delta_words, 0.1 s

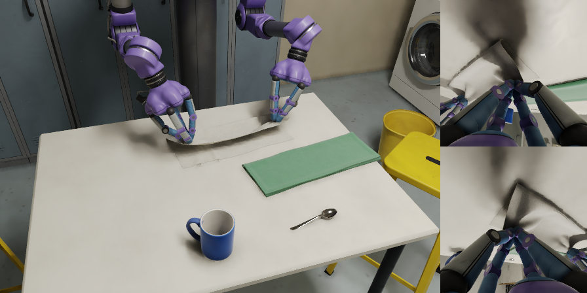R -96 706 919, 41 89 -18, 90 -36 25, 0, tips 0 -7 180, 10 1 184, -1 7 179, -15 3 179. L 193 705 1037, -27 86 -43, 80 45 40, 1, tips 0 11 181, 9 1 183, 2 -10 183, -10 -3 184. Camera 769, 1 63 78, 100 -1 0

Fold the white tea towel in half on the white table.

R right 6 down 12 near 18 tipaway 3 ccw 1 tipleft 1t500516490i469498482m501477485r523496486 L right 5 down 13 near 17 tipaway 3 ccw 1 tipleft 1 close 1t500482489i472499482m498530482r530503482
